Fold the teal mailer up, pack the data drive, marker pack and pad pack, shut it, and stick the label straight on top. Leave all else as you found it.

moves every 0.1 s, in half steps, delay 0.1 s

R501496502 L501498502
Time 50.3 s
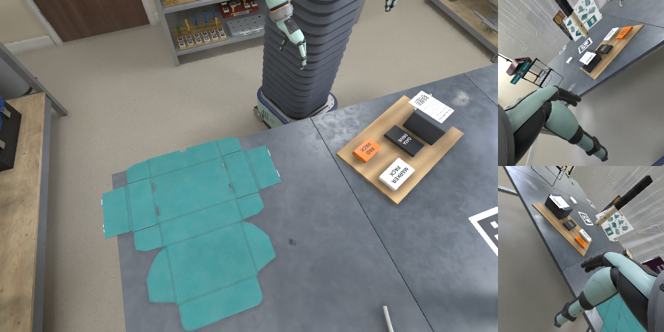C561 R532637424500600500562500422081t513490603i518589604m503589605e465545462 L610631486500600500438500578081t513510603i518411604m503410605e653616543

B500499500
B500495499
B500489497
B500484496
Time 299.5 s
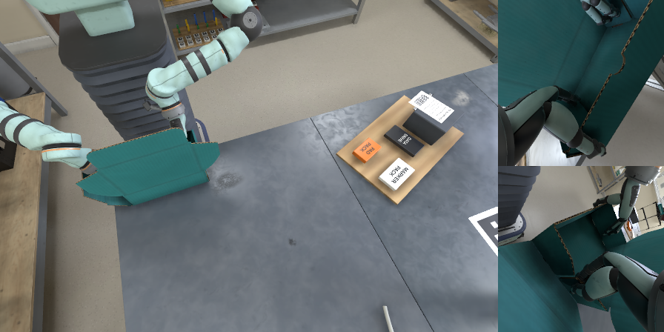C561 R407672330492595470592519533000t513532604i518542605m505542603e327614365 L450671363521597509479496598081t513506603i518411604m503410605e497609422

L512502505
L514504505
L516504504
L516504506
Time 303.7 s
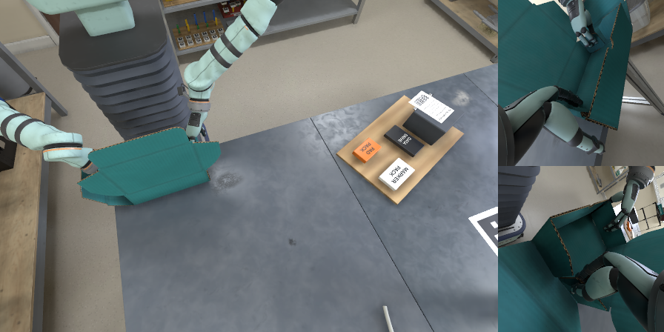C561 R408672330492595470592519534000t513533604i518542605m505543604e327614365 L458671365507599491529507595073t513504604i518421605m505416605e512580416

L506498490501528504500i500504500e500472485
L504498491503530503500i500505500e497472480
L502498491505530503500
L499498490505530503500i500499500e490478480
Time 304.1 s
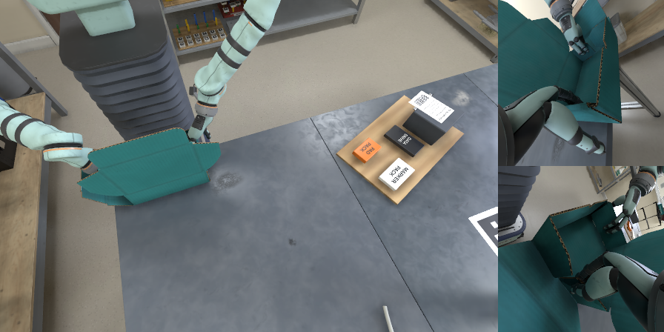C561 R408672330492595470592519533000t513532604i518542605m505542603e327614365 L459671363503599490549507587072t513505605i518426605m503414605e511574412

L500498492506530500500t500495501i500501500m500502500
L500498492508530498500t500491501i500504500m500503500
L495498491508532498500t500488501i499507500m500504500
L496498493508532498500t500491501
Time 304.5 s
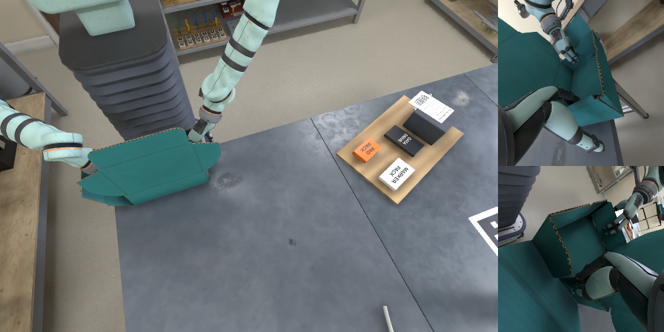C561 R408672330492595470592519534000t513532604i518542605m505542604e327613365 L460671361501600494568504573067t513501605i518427605m503416605e509570408

L496498493506530498500t500492500i500507500m500504500
L497500495506528498500i500507499m500504500e495510495
L497500497504526499500t500496499m500504500
L497500497504526499500t500496499i500506499m500504500
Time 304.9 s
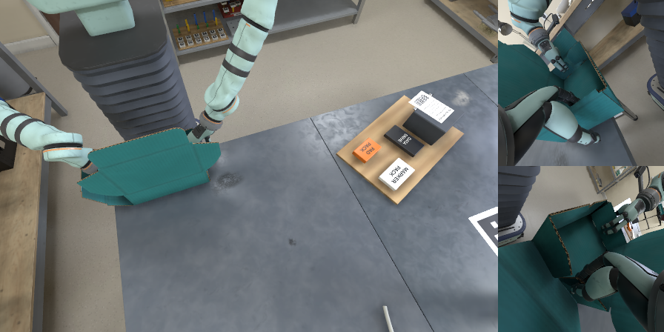C561 R408672330492595470592519534000t513532604i518542605m505542604e327613365 L459671359501600499584500555051t513490606i517433605m503420605e507570405

L497498497504522499500t500495499i500507500m500505500
L498498499502512499500t500493499i500509500m500507500
Lt500493499i500510499m500507500
Lt500493499i500510499m500507500
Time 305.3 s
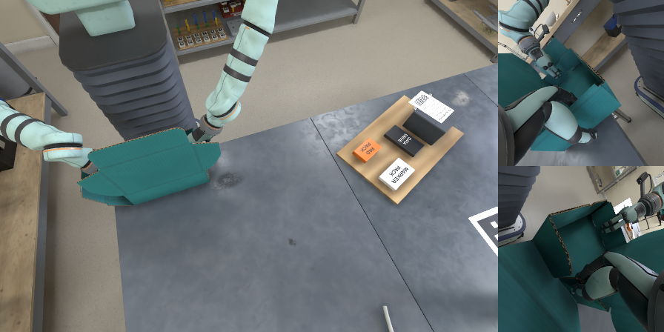C561 R408672330492595470592519534000t513533604i518542605m505542604e327614365 L459671359501600501591498541041t513485605i517437605m503426605e507573405

Lt500493498i500511498m500507499
Lt500494499i500511498m500506499
Lt500495499i500512498m500505499
hold
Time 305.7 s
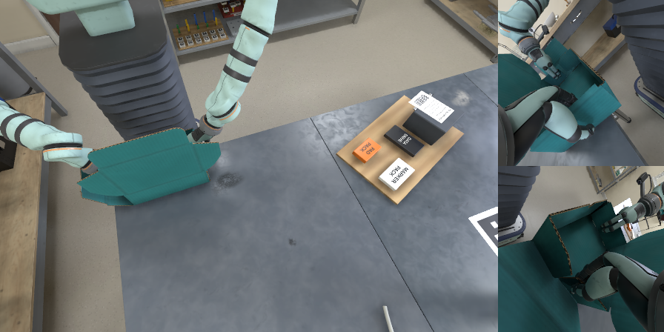C561 R408672330492595470592519534000t513533604i518542605m505542604e327614365 L459671359501600501591499541026t513477603i517441605m503435605e507573405

Lt500497500i500512498m500503500
Lm500503500
Li500512497
Lt500499499
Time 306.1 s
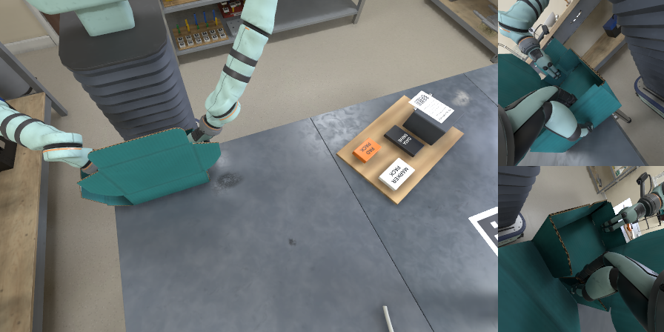C561 R408672330492595470592519534000t513533604i518542605m505542604e327614365 L458671359501600501591499541020t513473603i518443606m503439604e507573405

hold
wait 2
L498500501e501506504
L496502499
L494502500
